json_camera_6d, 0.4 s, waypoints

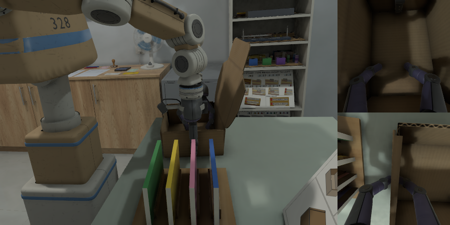R 67 99 749, 7 94 33, 3 -33 94, 2, tips 0 -9 145, 0 9 146. L 92 43 911, 5 99 -16, -100 6 7, 50, tips 0 32 146, 0 -35 147. Base. Camera 1169, -7 -94 -33
{"right": {"position": [0.067, 0.099, 0.749], "rotation": [-0.997, 0.056, 0.056, 0.035, -0.332, 0.943], "gripper": 0.002, "thumb": [0.000, -0.009, 0.145], "index": [0.000, 0.009, 0.146]}, "left": {"position": [0.092, 0.043, 0.911], "rotation": [-0.076, -0.155, -0.985, -0.996, 0.065, 0.067], "gripper": 0.050, "thumb": [0.000, 0.032, 0.146], "index": [0.000, -0.035, 0.147]}, "base": [0.000, 0.000, 0.000]}

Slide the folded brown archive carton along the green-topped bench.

{"right": {"position": [0.064, 0.094, 0.760], "rotation": [-0.995, 0.043, 0.088, 0.069, -0.336, 0.939], "gripper": 0.000, "thumb": [0.000, 0.021, 0.126], "index": [0.000, -0.034, 0.112]}, "left": {"position": [0.095, 0.045, 0.926], "rotation": [-0.104, -0.147, -0.984, -0.994, 0.046, 0.098], "gripper": 0.050, "thumb": [0.000, 0.032, 0.147], "index": [0.000, -0.035, 0.148]}, "base": [0.000, -0.026, 0.038]}
